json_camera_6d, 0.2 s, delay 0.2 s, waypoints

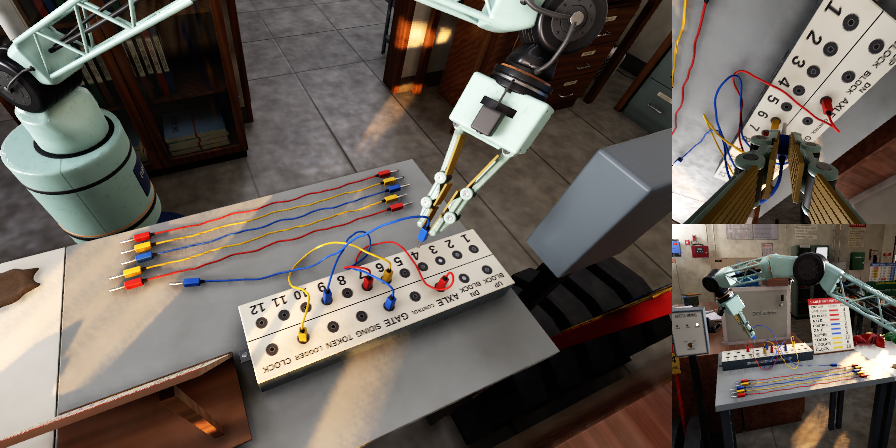R 178 -9 650, -39 80 45, 72 57 -40, 13. Base. Camera 700, 5 -62 -79
{"arm": {"position": [0.178, -0.009, 0.650], "rotation": [0.579, -0.167, 0.798, 0.717, 0.571, -0.401], "gripper": 0.013}, "base": [0.000, 0.000, 0.000]}

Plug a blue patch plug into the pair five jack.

{"arm": {"position": [0.160, 0.043, 0.692], "rotation": [0.589, -0.180, 0.787, 0.717, 0.567, -0.407], "gripper": 0.000}, "base": [0.000, 0.000, 0.000]}
